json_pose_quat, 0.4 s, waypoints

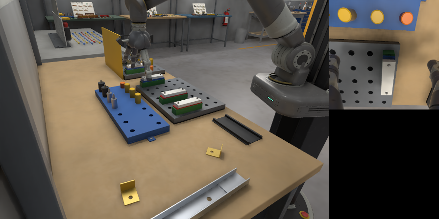R 668 -170 979, 0 -2 -100, 40 -92 2, 152, tips 0 -91 176, 30 124 158, 0 90 179, -30 122 159. Base. Camera 677 758 1282, -12 -87 -48, -99 12 3
{"arm": {"position": [0.668, -0.170, 0.979], "rotation": [0.011, 0.979, 0.202, -0.002], "gripper": 0.152, "thumb": [0.000, -0.091, 0.176], "index": [0.030, 0.124, 0.158], "middle": [0.000, 0.090, 0.179], "ring": [-0.030, 0.122, 0.159]}, "base": [0.000, 0.000, 0.000]}

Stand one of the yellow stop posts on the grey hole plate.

{"arm": {"position": [0.687, -0.157, 0.976], "rotation": [0.011, 0.992, 0.125, -0.002], "gripper": 0.131, "thumb": [0.000, -0.078, 0.176], "index": [0.030, 0.125, 0.157], "middle": [0.000, 0.075, 0.178], "ring": [-0.030, 0.124, 0.157]}}
